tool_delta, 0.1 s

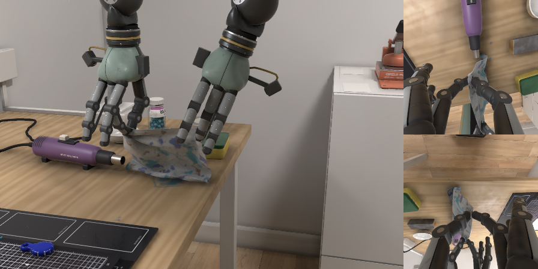R 0 255 816, -37 93 -3, -14 -9 -99, 0, tips 0 -8 147, 23 85 142, 0 9 147, -23 77 145. L -138 259 865, -1 100 0, 59 0 80, 0, tips 0 9 145, 23 -77 145, 0 -5 148, -23 -78 145. Camera 366, 0 31 95, 100 1 0

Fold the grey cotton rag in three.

R501510509499498499500t500526485i500504498m500465478r500500500 L496489506500500505500t500476487i500500499m500536475r500500500
